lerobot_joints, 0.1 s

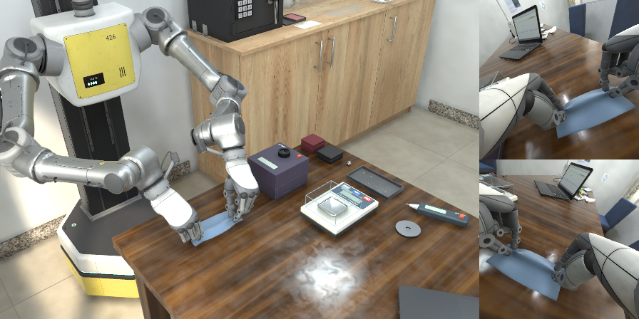R joints 62 37 -47 63 -123 57 -141, 800 -113 766, -2 28 -96, 100 -2 -2, 0, tips 17 41 133, 18 58 134, 7 48 68, -11 46 61. L joints 60 21 -48 74 37 -66 59, 804 7 766, -3 -28 -96, -100 3 2, 0, tips 17 -43 132, 18 -60 134, 7 -48 68, -11 -46 61. Torso joints 572. Camera 1547 -550 1555, -66 52 -55, 63 77 -3
{"right_j1.pos": 62.0, "right_j2.pos": 36.7, "right_j3.pos": -46.7, "right_j4.pos": 63.0, "right_j5.pos": -122.6, "right_j6.pos": 57.1, "right_j7.pos": -140.6, "right_grip.pos": 0, "right_thumb_x.pos": 17.1, "right_thumb_y.pos": 41.2, "right_thumb_z.pos": 132.7, "right_index_x.pos": 18.3, "right_index_y.pos": 57.8, "right_index_z.pos": 133.7, "right_middle_x.pos": 7.1, "right_middle_y.pos": 48.3, "right_middle_z.pos": 68.4, "right_ring_x.pos": -10.8, "right_ring_y.pos": 45.5, "right_ring_z.pos": 61.0, "left_j1.pos": 59.8, "left_j2.pos": 20.5, "left_j3.pos": -48.3, "left_j4.pos": 73.6, "left_j5.pos": 37.2, "left_j6.pos": -66.0, "left_j7.pos": 59.1, "left_grip.pos": 0, "left_thumb_x.pos": 17.5, "left_thumb_y.pos": -43.1, "left_thumb_z.pos": 132.5, "left_index_x.pos": 17.7, "left_index_y.pos": -60.0, "left_index_z.pos": 133.9, "left_middle_x.pos": 7.2, "left_middle_y.pos": -48.3, "left_middle_z.pos": 68.2, "left_ring_x.pos": -11.2, "left_ring_y.pos": -46.2, "left_ring_z.pos": 60.5, "t1.pos": 572.1}

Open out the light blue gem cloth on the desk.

{"right_j1.pos": 62.6, "right_j2.pos": 37.0, "right_j3.pos": -46.7, "right_j4.pos": 63.5, "right_j5.pos": -122.3, "right_j6.pos": 57.8, "right_j7.pos": -140.4, "right_grip.pos": 0, "right_thumb_x.pos": 17.1, "right_thumb_y.pos": 47.2, "right_thumb_z.pos": 130.7, "right_index_x.pos": 19.2, "right_index_y.pos": 52.0, "right_index_z.pos": 131.6, "right_middle_x.pos": 7.1, "right_middle_y.pos": 48.4, "right_middle_z.pos": 67.5, "right_ring_x.pos": -10.8, "right_ring_y.pos": 46.7, "right_ring_z.pos": 60.5, "left_j1.pos": 60.2, "left_j2.pos": 20.9, "left_j3.pos": -48.0, "left_j4.pos": 74.4, "left_j5.pos": 37.5, "left_j6.pos": -67.1, "left_j7.pos": 59.3, "left_grip.pos": 0, "left_thumb_x.pos": 17.4, "left_thumb_y.pos": -48.6, "left_thumb_z.pos": 131.2, "left_index_x.pos": 18.7, "left_index_y.pos": -53.7, "left_index_z.pos": 131.8, "left_middle_x.pos": 7.2, "left_middle_y.pos": -48.5, "left_middle_z.pos": 68.2, "left_ring_x.pos": -11.1, "left_ring_y.pos": -45.5, "left_ring_z.pos": 61.0, "t1.pos": 571.9}
